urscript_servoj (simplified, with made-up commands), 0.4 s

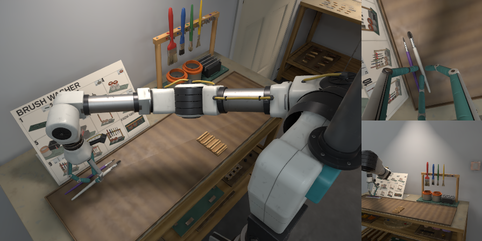R joints 69 -17 -66 45 -130 97 100, 536 238 41, 1 -7 -100, -71 70 -6, 22, tips 0 -17 200, 15 9 200, -15 9 200. Torso joints 384. Base. Camera -30 386 851, 49 -50 -72, -70 -71 2
servoj([1.1982, -0.2995, -1.1529, 0.7877, -2.2677, 1.6988, 1.7493])
rq_move(223)
set_thumb([0.000, -0.017, 0.200])
set_index([0.015, 0.009, 0.200])
set_middle([-0.015, 0.009, 0.200])
set_torso([0.384])
set_base([0.000, 0.000, 0.0000])

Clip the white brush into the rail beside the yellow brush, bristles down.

servoj([1.2056, -0.2524, -1.1818, 0.8518, -2.2073, 1.6816, 1.4127])
rq_move(222)
set_thumb([0.000, -0.018, 0.200])
set_index([0.016, 0.009, 0.200])
set_middle([-0.016, 0.009, 0.200])
set_base([0.000, 0.000, 0.0001])
